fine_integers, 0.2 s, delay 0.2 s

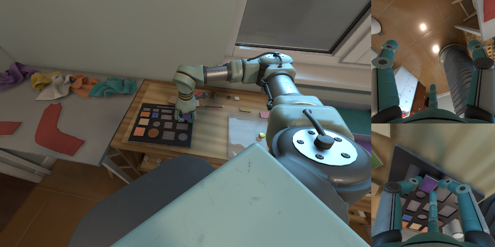R 442 -282 42, 0 -1 -100, -76 65 -1, 29, tips 0 -32 147, 15 10 147, -15 9 147. L 426 511 342, -1 0 -100, 70 -71 0, 142, tips 0 82 147, 71 -41 147, -71 -41 147. Base. Head -34 54. Camera 86 -40 599, 48 -33 -81, -56 -83 0
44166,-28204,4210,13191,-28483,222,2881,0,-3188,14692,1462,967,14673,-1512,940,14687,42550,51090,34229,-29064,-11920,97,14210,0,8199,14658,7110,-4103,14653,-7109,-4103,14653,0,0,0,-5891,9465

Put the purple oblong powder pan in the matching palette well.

44203,-28236,3746,13196,-28480,219,1429,0,-2724,14500,1387,622,14598,-1407,561,14591,42536,51099,34234,-29065,-11921,85,14210,0,8201,14656,7111,-4104,14652,-7110,-4104,14653,-14,-10,-2,-5893,9466
